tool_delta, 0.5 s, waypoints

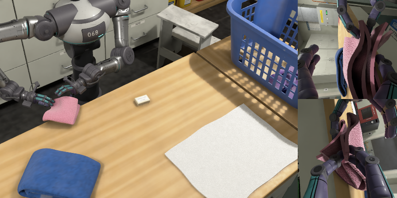R -319 1054 1003, 96 13 -23, 7 -96 -27, 1, tips 0 -8 98, 8 4 99, -8 5 98. L -279 1034 1004, -61 15 -78, 9 99 12, 74, tips 0 43 96, 8 -42 97, -8 -42 97. Camera 1076, 4 71 70, 100 -5 0

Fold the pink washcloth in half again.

R500499497494468501499t500522488i500482490m500483492 L500500500500500500499t500500500i500500500m500500500
